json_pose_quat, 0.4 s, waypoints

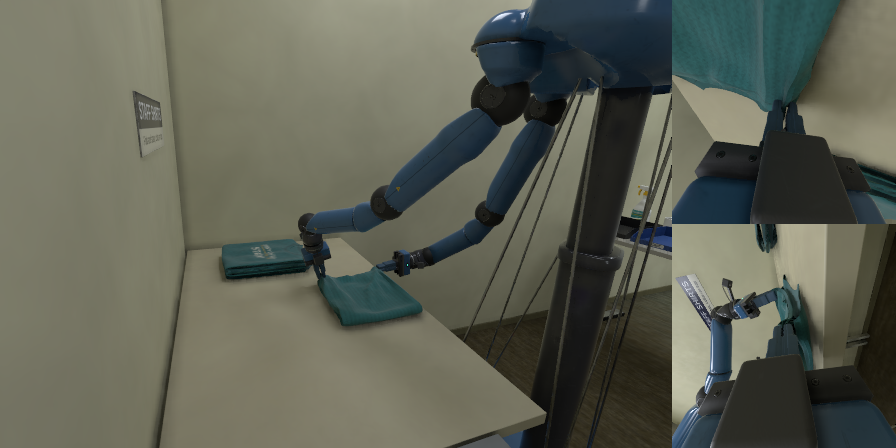R 524 -55 40, 48 87 -11, -5 -10 -99, 2. L 641 163 46, 6 -34 -94, 52 81 -26, 9. Base. Camera -173 1025 571, 63 -73 -27, -75 -66 3
{"right": {"position": [0.524, -0.055, 0.040], "rotation": [0.646, -0.722, 0.184, -0.167], "gripper": 0.002}, "left": {"position": [0.641, 0.163, 0.046], "rotation": [0.075, 0.261, 0.950, -0.156], "gripper": 0.009}, "base": [0.000, 0.000, 0.000]}

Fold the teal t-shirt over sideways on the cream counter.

{"right": {"rotation": [0.646, -0.722, 0.184, -0.166], "gripper": 0.000}, "left": {"position": [0.643, 0.169, 0.046], "rotation": [0.085, 0.258, 0.954, -0.125], "gripper": 0.020}}
